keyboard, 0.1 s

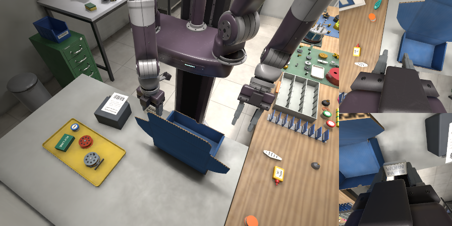R -70 589 449, -2 100 1, -84 -2 54, 59. L 242 500 327, -28 82 -50, -88 0 48, 42. Base. Camera 710, 0 80 60, 100 0 0

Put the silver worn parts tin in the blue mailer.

R> d20 r1 s13 x10
